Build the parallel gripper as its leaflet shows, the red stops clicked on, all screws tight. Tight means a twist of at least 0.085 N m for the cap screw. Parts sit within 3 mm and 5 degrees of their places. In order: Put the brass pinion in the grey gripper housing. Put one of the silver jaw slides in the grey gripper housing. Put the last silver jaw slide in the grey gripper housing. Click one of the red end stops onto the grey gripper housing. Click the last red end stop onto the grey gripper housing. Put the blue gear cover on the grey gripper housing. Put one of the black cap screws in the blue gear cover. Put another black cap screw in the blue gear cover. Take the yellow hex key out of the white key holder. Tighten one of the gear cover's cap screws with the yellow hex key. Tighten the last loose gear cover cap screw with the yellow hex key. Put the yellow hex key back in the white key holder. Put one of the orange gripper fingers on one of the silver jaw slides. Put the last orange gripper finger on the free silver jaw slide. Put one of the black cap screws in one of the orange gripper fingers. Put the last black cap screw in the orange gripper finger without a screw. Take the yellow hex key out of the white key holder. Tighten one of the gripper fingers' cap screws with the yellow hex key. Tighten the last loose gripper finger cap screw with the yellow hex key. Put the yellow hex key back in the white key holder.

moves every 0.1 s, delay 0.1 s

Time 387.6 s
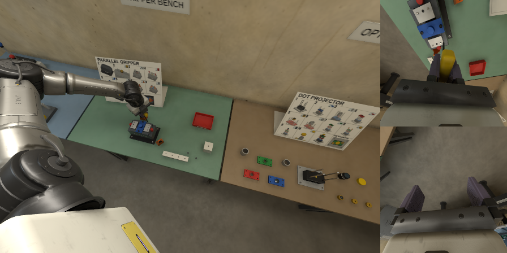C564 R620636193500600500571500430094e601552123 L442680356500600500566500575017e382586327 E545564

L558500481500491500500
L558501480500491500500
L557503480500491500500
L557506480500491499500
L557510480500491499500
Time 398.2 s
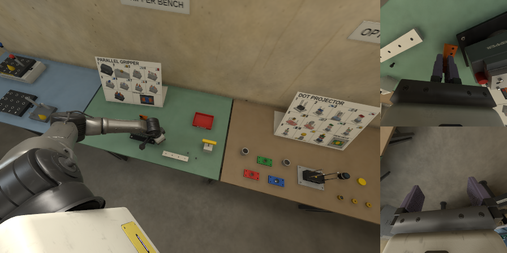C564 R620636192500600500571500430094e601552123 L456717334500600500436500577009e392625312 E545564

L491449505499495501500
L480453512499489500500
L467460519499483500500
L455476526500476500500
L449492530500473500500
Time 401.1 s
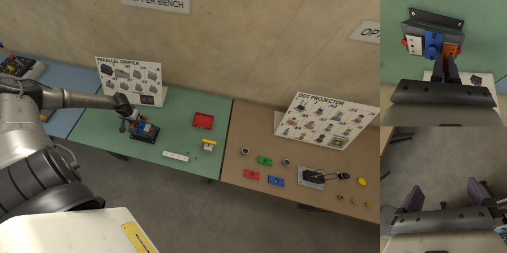C564 R620636193500600500571500430094e601552123 L421698354500600500403500524009e376593319 E545564

hold
L500500500500500500515
L500500500500500500509
hold
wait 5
L500492500
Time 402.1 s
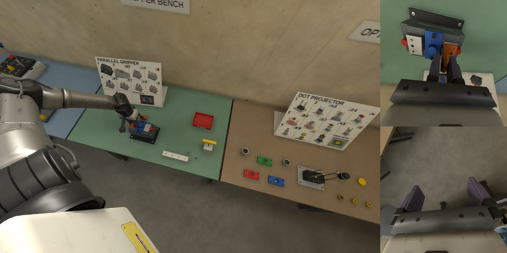C564 R620636193500600500571500430094e601552123 L421698354500600500403500524018e376593319 E545564

L500482500500500500512
L500471502500499500500
L500467502500496500500
L500476506500489500500
L500489511500480500500
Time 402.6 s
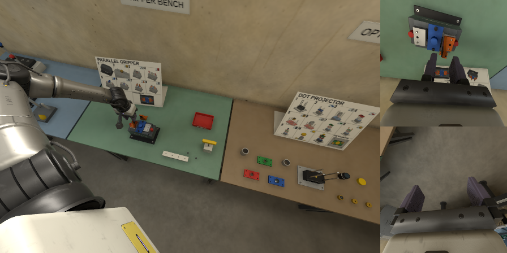C564 R620636193500600500571500430094e601552123 L421685355500600500402500520030e376581323 E545564

L501498516500468500500
L500501520500459500500
L499509523500455500500
L500518524500454500500
L501530524500453500500
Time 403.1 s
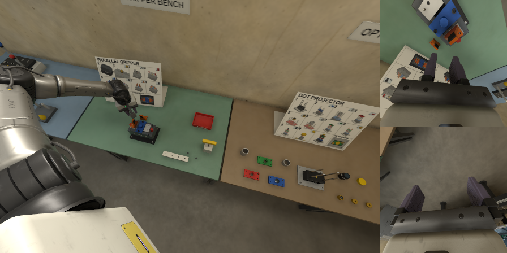C564 R620636193500600500571500430094e601552122 L421686365500600500411500454030e376585322 E545564

L500538524501453500500
L501542522501458500500
L501539519501464500500
L501529514500474500500
L499518509501484501500
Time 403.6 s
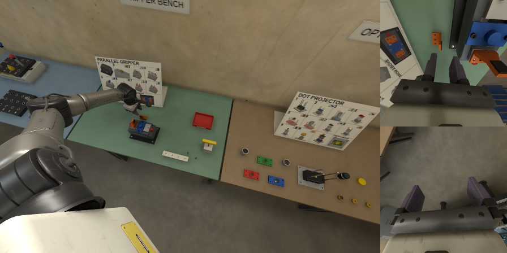C564 R620636193500600500571500430094e601552123 L421706376501600499467500406030e386612318 E545564

L499508505501493501500
hold
L500500500500500500500
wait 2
L500510500
L499520500
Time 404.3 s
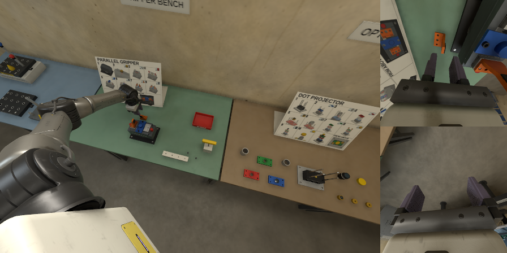C564 R620636193500600500571500430094e601552123 L421709378500600500477500403030e390617318 E545564

L500526499
L500527500
L500524500
L500520500
L499513500
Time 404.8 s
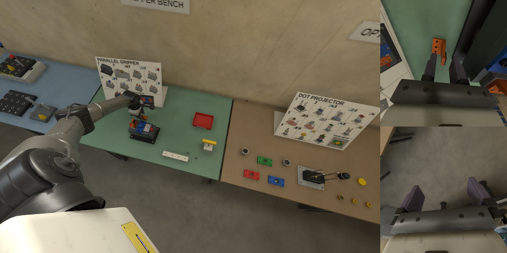C564 R620636193500600500571500430094e601552123 L421721378500600499477500403030e399626317 E545564

L500508501
hold
hold
hold
hold
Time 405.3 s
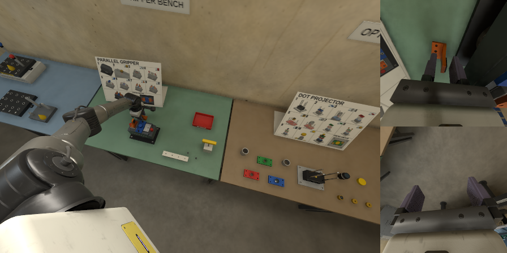C564 R620636193500600500571500430094e601552123 L421725378500600500477500403030e403628317 E545564

L500500500500500500470
hold
hold
hold
hold
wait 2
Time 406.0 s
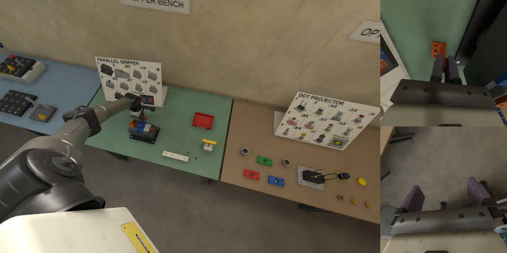C564 R620636193500600500571500430094e601552123 L421725378500600500477500403009e403628317 E545564

hold
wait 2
L500493499
L500483499500501500500
L500470497500505500500
L502460494500512500500
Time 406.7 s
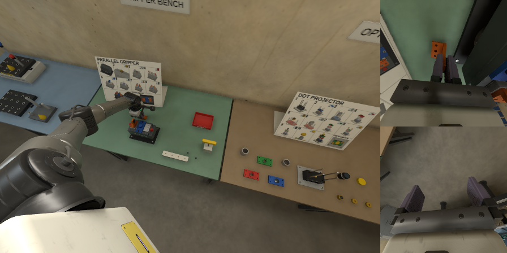C564 R620636192500600500571500430094e601552123 L421722378500600500476500403009e399626317 E545564

L506455488500521500500
L509453483500529499500
L511453478499537499500
L511455476499541500500
L513462475499543500500
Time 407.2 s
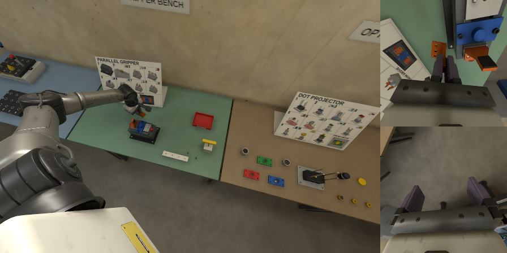C564 R620636193500600500571500430094e601552122 L424699370500600501438501422009e382605319 E545564

L513473474499544500500
L513490474499544500500
L513504475499542500500
L512512478499537500500
L510514482500531499500
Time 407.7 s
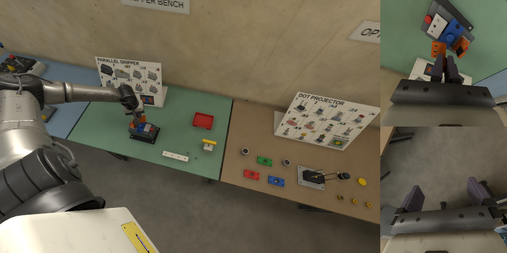C564 R620636193500600500571500430094e601552123 L431688357500600500401500489009e378592321 E545564

L507511487500522499500
L504507492500513500500
L502506497500506500500
L501506499
L500505500
